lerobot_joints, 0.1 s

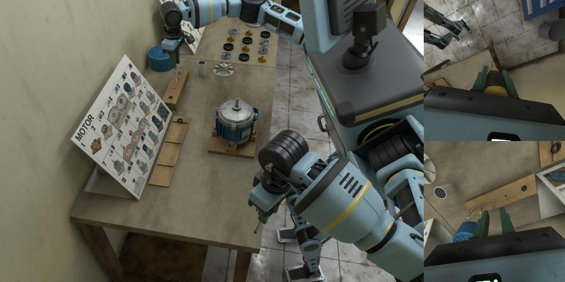R joints 128 47 -104 63 100 -90 40, 605 -427 143, 0 0 -100, 42 91 0, 24. L joints 155 69 -106 117 113 -103 -2, 393 351 257, 0 0 -100, 77 64 0, 29. Torso joints 423. Base. Camera 559 726 927, -6 -67 -74, -100 9 1
{"right_j1.pos": 128.2, "right_j2.pos": 47.4, "right_j3.pos": -104.3, "right_j4.pos": 63.5, "right_j5.pos": 99.8, "right_j6.pos": -90.1, "right_j7.pos": 39.6, "right_grip.pos": 22, "left_j1.pos": 155.4, "left_j2.pos": 69.2, "left_j3.pos": -106.4, "left_j4.pos": 116.7, "left_j5.pos": 112.5, "left_j6.pos": -103.1, "left_j7.pos": -1.8, "left_grip.pos": 26, "t1.pos": 423.2, "forward.pos": 0.0, "left.pos": 0.0, "turn_left.pos": 0.0}

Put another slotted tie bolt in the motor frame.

{"right_j1.pos": 127.0, "right_j2.pos": 47.3, "right_j3.pos": -104.2, "right_j4.pos": 63.0, "right_j5.pos": 99.5, "right_j6.pos": -89.1, "right_j7.pos": 39.4, "right_grip.pos": 22, "left_j1.pos": 155.4, "left_j2.pos": 69.1, "left_j3.pos": -106.4, "left_j4.pos": 116.7, "left_j5.pos": 112.6, "left_j6.pos": -103.2, "left_j7.pos": -1.8, "left_grip.pos": 0, "t1.pos": 423.2, "forward.pos": 0.0, "left.pos": -0.1, "turn_left.pos": 0.0}
